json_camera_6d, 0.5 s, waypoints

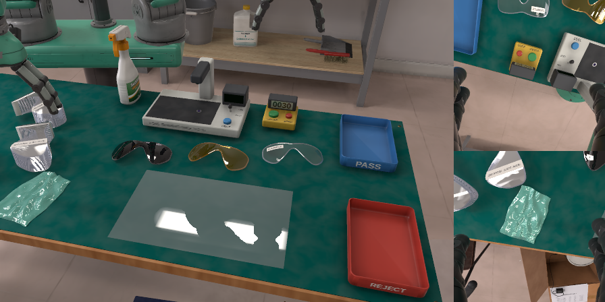R -416 -92 799, -1 80 60, 100 0 1, 126, tips 0 -75 146, 12 74 147, -12 74 147. L 142 -293 930, -1 80 60, -100 0 -1, 126, tips 0 75 145, 12 -74 147, -12 -74 147. Camera 621, 1 -80 -60
{"right": {"position": [-0.416, -0.092, 0.799], "rotation": [-0.013, -0.604, 0.797, 1.000, -0.002, 0.015], "gripper": 0.126, "thumb": [0.000, -0.075, 0.146], "index": [0.012, 0.074, 0.147], "middle": [-0.012, 0.074, 0.147]}, "left": {"position": [0.142, -0.293, 0.930], "rotation": [0.013, 0.604, -0.797, -1.000, 0.001, -0.015], "gripper": 0.126, "thumb": [0.000, 0.075, 0.145], "index": [0.012, -0.074, 0.147], "middle": [-0.012, -0.074, 0.147]}}

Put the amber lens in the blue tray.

{"right": {"position": [-0.416, -0.092, 0.799], "rotation": [-0.013, -0.604, 0.797, 1.000, -0.002, 0.015], "gripper": 0.126, "thumb": [0.000, -0.075, 0.146], "index": [0.012, 0.074, 0.147], "middle": [-0.012, 0.074, 0.147]}, "left": {"position": [0.131, -0.278, 0.931], "rotation": [0.102, 0.602, -0.792, -0.995, 0.055, -0.086], "gripper": 0.106, "thumb": [0.000, 0.061, 0.146], "index": [0.012, -0.060, 0.147], "middle": [-0.012, -0.060, 0.147]}}
